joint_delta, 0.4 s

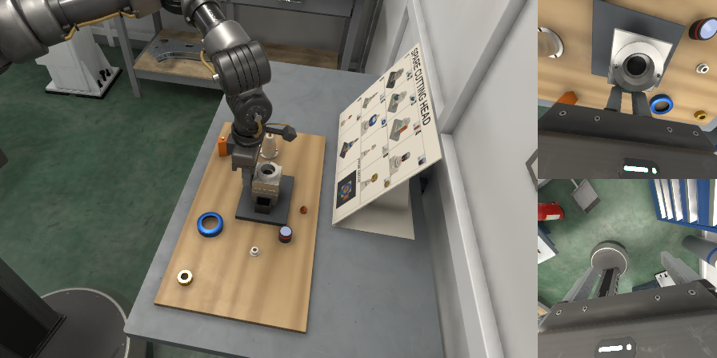R joints -33 138 46 113 -74 36 150, 452 -359 307, 0 0 -100, 0 -100 0, 110. L joints 108 48 -123 96 -69 10 -33, 525 407 82, 0 0 -100, 18 -98 0, 17. Torso joints 769. Camera 741 -115 719, -20 63 -75, 94 35 5

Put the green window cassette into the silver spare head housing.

L500500500499500500499515
